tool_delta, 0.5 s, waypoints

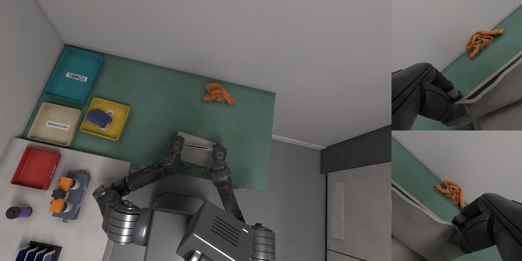R 219 1107 252, 1 94 35, 12 -35 93, 2, tips 13 35 103, 18 49 106, 4 49 105, -10 43 102, -23 44 92. L 48 1112 287, 13 95 28, -18 30 -93, 2, tips 12 -29 105, 17 -44 106, 4 -43 107, -11 -40 103, -23 -40 92. Base. Camera 1213, 10 95 30, 99 -11 0

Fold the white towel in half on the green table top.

R499536476462500501498t502516493i499488495m500494497r500500500 L496460470543495499498t502475490i500515494m500508496r500501500 B500500500
